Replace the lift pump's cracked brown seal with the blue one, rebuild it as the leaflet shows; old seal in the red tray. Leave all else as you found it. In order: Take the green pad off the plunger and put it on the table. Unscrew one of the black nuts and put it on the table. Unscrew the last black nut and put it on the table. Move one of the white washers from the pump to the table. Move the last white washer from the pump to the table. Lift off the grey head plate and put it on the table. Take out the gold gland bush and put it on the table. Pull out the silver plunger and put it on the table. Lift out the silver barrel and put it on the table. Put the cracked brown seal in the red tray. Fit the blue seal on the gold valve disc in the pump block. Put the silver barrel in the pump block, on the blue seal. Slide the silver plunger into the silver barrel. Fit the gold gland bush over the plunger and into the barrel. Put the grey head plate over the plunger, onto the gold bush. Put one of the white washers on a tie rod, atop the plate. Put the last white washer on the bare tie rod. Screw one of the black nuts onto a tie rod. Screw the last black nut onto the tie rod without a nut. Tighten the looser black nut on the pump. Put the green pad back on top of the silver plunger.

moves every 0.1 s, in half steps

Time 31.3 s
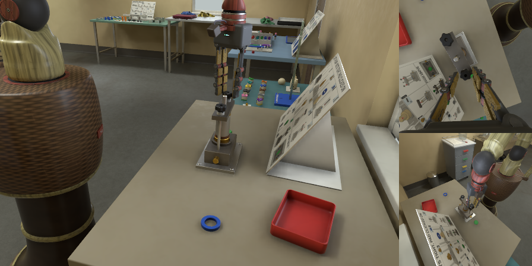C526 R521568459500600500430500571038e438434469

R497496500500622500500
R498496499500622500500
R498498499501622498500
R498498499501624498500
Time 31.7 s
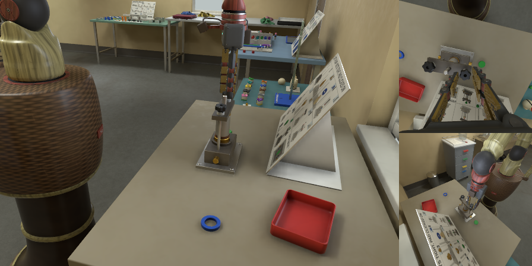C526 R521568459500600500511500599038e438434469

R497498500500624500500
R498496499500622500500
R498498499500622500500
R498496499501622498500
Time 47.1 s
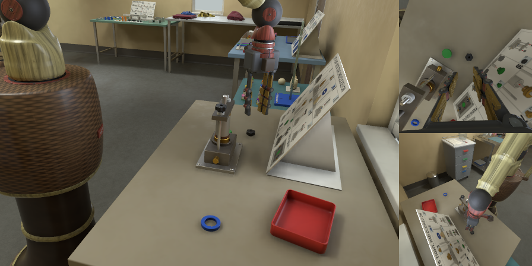C526 R546585471500600501595500531042e461453474

R483414437500588500500
R476418433499590502500
R468424430499592502500
R461432429500594500500
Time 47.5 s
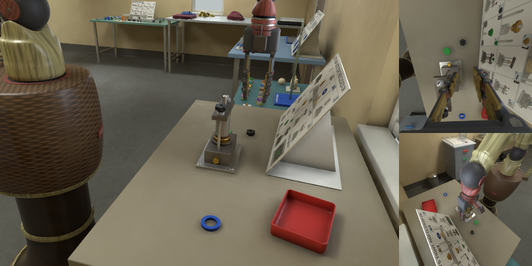C526 R540569457501600500594500466042e452443468

R448442427502592501500
R436454425500588503500
R426470425499582502500
R423486436499572502500
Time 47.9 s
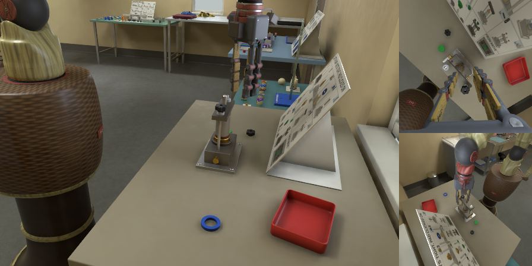C526 R527561441501600501556500417042e441435462

R430500450499558502500
R441508465499544502500
R456512476499530502500
R471510485499518502500
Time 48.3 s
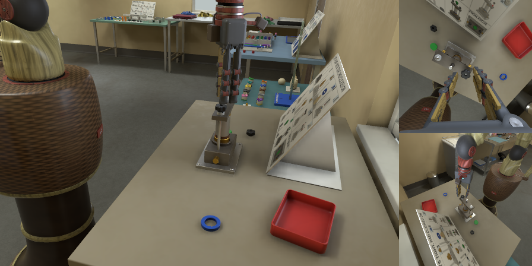C526 R516563434501600501529500404042e434431459

R484514495499508502500
R493514499
R497512500
R499508502
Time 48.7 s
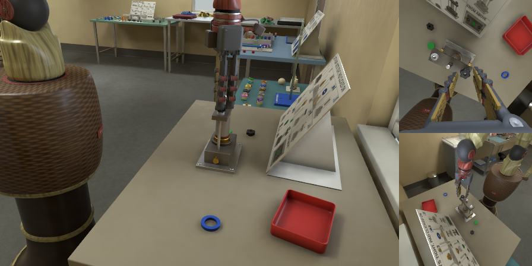C526 R515566433500600500527500404042e435432458

R496506502
R496506502
R499508502
R500506500
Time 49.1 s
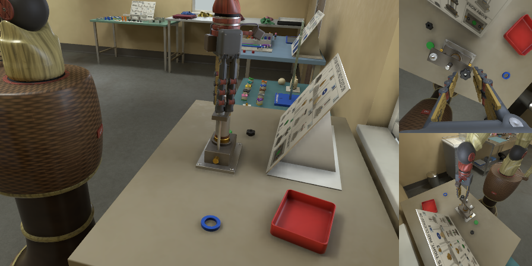C526 R514568434500600500527500404042e436433458

hold
R497498500
hold
hold
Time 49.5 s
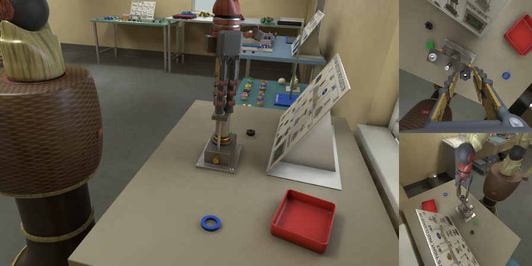C526 R514569433500600500527500404042e436433458

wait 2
R498496503
hold
R498496503
hold
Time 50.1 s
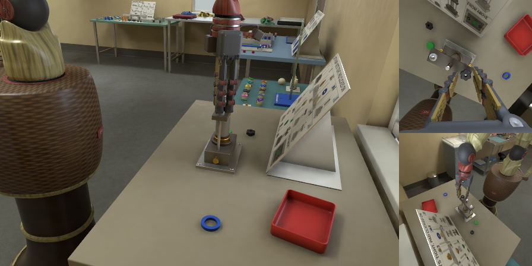C526 R514569434500600500527500404042e436433458

hold
R499498502500502500477
hold
hold
R497496500
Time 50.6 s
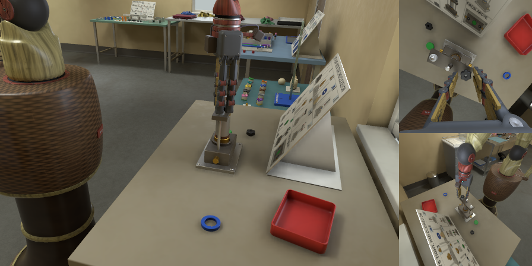C526 R515569434500600500526500403042e436433458

hold
hold
hold
hold
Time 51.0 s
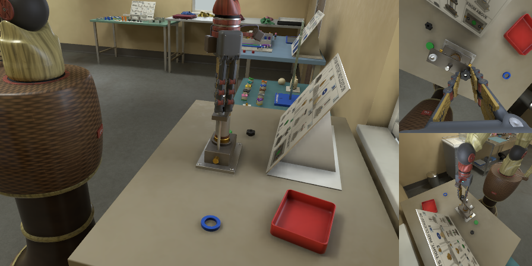C526 R514569434500600500526500403027e436433458

hold
hold
R498496503500492500500
R498496503500450500500
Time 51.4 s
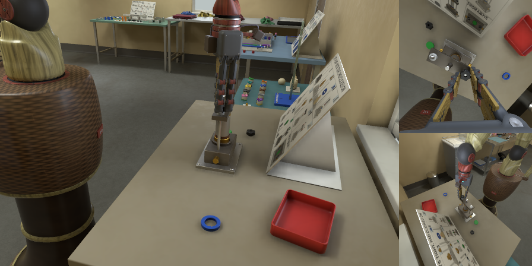C526 R515569434500600500531500405027e436433458

R498496503500404500500
R498496503500382500500
R498496503500378500500
R498496503500378500500
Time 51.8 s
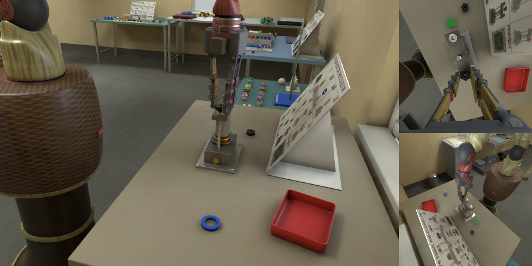C526 R515569434500600500591500459027e436433458

R498496503500378500500
R498494503500378500500
R498494503500378500500
R498494503500378500500
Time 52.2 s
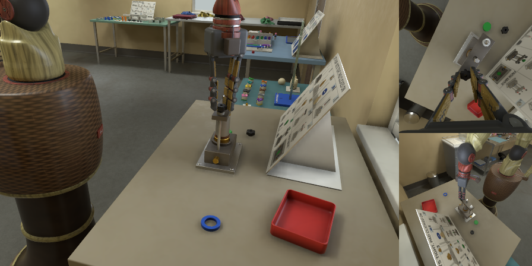C526 R515569434500600500589500545027e436433458

R498496503500380500500
R496496502500380500500
R496496502500380500500
R496496502500378500500
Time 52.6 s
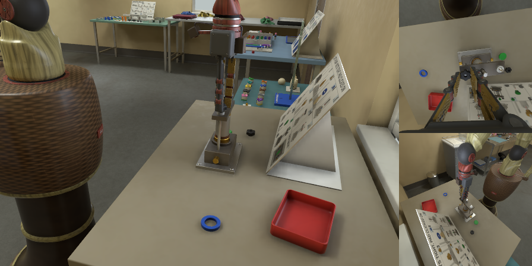C526 R515568434500600500522500597027e436433458

R496496502500378500500
R497496500500380500500
R497496500500380500500
R497496500500380500500
